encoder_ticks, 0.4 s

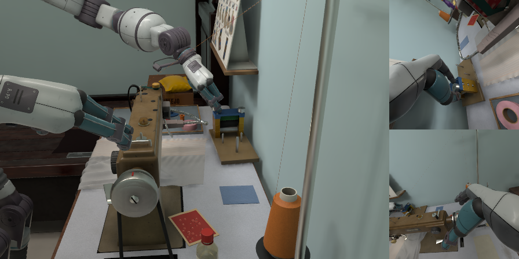R joints 11 31 32 112 71 -84 21, 552 -452 305, 12 70 -71, 98 -18 0, 119, tips 21 -14 152, 30 130 154, 6 130 155. L joints 60 43 -68 90 56 -33 -31, 781 152 119, 48 10 -87, -37 93 -9, 16, tips 22 -32 153, 23 -83 155, 8 -54 92. Torso joints 557. Base. Camera 751 -984 547, -3 91 -41, 100 3 -2
2172,2405,2411,3319,2858,1090,2288,119,21,-14,152,30,130,154,6,130,155,2728,2542,1276,3073,2680,1669,1698,16,22,-32,153,23,-83,155,8,-54,92,557,0,0,2048

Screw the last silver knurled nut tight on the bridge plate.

2173,2406,2411,3319,2857,1090,2288,119,21,-13,152,30,130,154,6,130,155,2693,2529,1316,3095,2537,1629,1835,16,21,-32,153,23,-82,155,8,-55,93,557,0,0,2048
